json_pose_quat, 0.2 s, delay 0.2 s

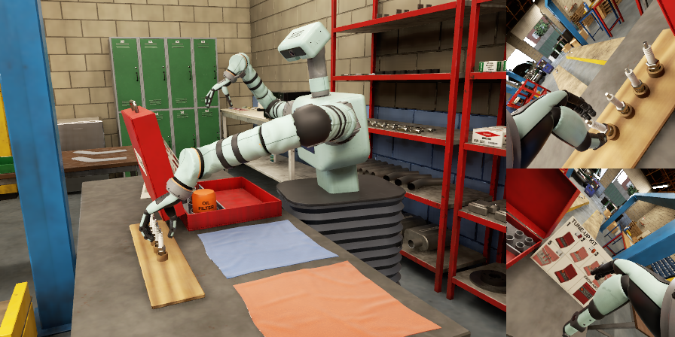R 348 -439 336, 0 0 -100, 100 0 0, 81, tips 13 -10 103, 18 89 104, 3 90 105. L 587 357 75, 0 0 -100, -100 -3 0, 32, tips 13 -17 104, 17 -62 105, 4 -62 105. Base. Camera 518 1314 448, -17 -96 -22, -98 18 -3
{"right": {"position": [0.348, -0.439, 0.336], "rotation": [0.002, -0.707, -0.707, 0.000], "gripper": 0.081, "thumb": [0.013, -0.010, 0.103], "index": [0.018, 0.089, 0.104], "middle": [0.003, 0.090, 0.105]}, "left": {"position": [0.587, 0.357, 0.075], "rotation": [0.001, 0.717, -0.697, 0.000], "gripper": 0.032, "thumb": [0.013, -0.017, 0.104], "index": [0.017, -0.062, 0.105], "middle": [0.004, -0.062, 0.105]}, "base": [0.000, 0.000, 0.000]}

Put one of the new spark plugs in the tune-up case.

{"left": {"position": [0.587, 0.357, 0.073], "gripper": 0.027, "thumb": [0.013, -0.020, 0.104], "index": [0.017, -0.058, 0.105], "middle": [0.004, -0.058, 0.105]}}
